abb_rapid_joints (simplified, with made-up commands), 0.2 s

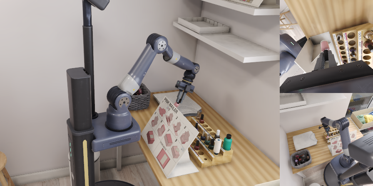R joints -4 43 75 -5 85 105, 479 10 226, -40 -11 -91, 91 -19 -37, 15. Torso joints 534. Base. Camera -482 -1271 1034, 42 80 -44, 89 -45 4
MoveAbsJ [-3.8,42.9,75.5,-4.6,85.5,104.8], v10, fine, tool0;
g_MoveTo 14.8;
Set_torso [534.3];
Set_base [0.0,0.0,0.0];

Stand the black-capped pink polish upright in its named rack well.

MoveAbsJ [-2.7,44.5,76.4,-9.1,82.8,112.8], v200, fine, tool0;
g_MoveTo 10.0;
Set_base [0.1,0.0,0.0];
